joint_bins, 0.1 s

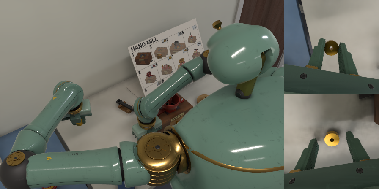R joints 92 -12 -110 84 109 -84 116, 360 123 825, 0 0 -100, 12 -99 0, 53. L joints 105 74 -100 116 104 -82 54, 484 350 956, 30 -7 -95, -24 -97 0, 25. Torso joints 296. Base. Camera -238 424 1731, 66 -31 -69, -45 -89 -2

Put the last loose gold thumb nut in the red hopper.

127 127 128 127 127 128 128 122 128 128 128 128 128 128 128 0 128 128 128 128
